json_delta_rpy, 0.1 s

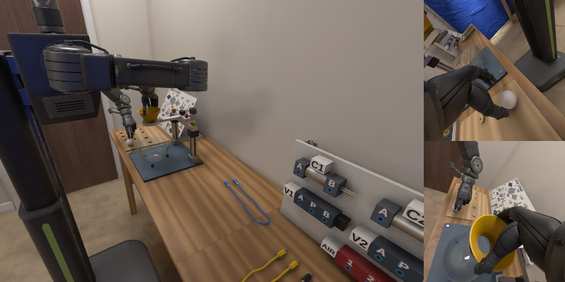R 340 156 275, -7 6 -100, 52 86 1, 81, tips 13 -19 99, 18 95 101, 3 94 103, -11 93 100, -23 85 87. L 282 389 73, 0 0 -100, 2 100 0, 61, tips 12 -3 105, 20 -76 105, 5 -75 105, -8 -34 55, -18 -33 49. Base. Camera 59 -813 590, 50 75 -44, 83 -55 2

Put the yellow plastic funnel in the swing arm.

{"right": {"position": {"x": -0.2, "y": 0.0, "z": -2.4}}}
